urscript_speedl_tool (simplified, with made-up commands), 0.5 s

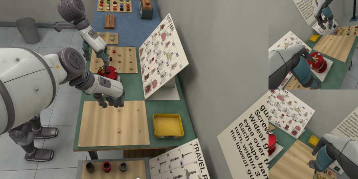R -46 560 367, 0 100 0, 100 0 7, 11, tips 22 36 153, 23 80 155, 9 55 92. L -135 584 626, -1 100 0, -90 -1 44, 58, tips 21 -3 153, 20 -109 154, 9 -54 93. Base. Camera 728, 6 78 62, 100 -8 0

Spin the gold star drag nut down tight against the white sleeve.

right: speedl(in_tool([0.000, 0.000, 0.000, 0.00, 0.00, 0.00]), a=5)
right: rq_move(231)
right: set_thumb([0.000, 0.000, 0.000])
right: set_index([0.000, 0.000, 0.000])
right: set_middle([0.000, 0.000, 0.000])
left: speedl(in_tool([0.063, 0.014, 0.001, 0.00, 0.00, 0.00]), a=5)
left: rq_move(126)
left: set_thumb([0.000, 0.000, 0.000])
left: set_index([0.002, -0.006, -0.001])
left: set_middle([0.000, 0.000, 0.000])
set_base([0.000, 0.000, 0.000])
